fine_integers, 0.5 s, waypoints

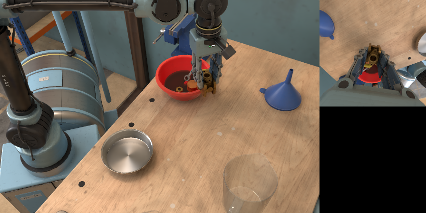R 411 585 1039, 1 1 -100, 9 -100 -1, 36. Camera 1053 351 1701, -65 9 -76, 22 97 -7
41104,58478,103855,-31322,-1464,-119,3574

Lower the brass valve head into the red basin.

30969,53199,103380,-30248,8514,-1,0
